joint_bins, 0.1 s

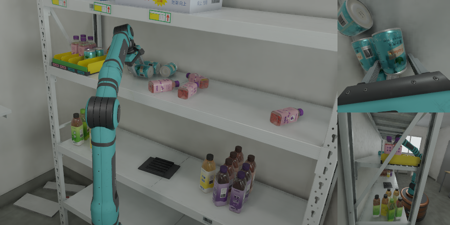R joints -21 -3 76 -18 86 -65, 651 151 545, 42 -17 -89, -89 7 -44, 75. Base. Camera -874 -625 1043, 85 33 -40, 38 -92 5

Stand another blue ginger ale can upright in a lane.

128 128 128 128 128 128 80 128 128 128
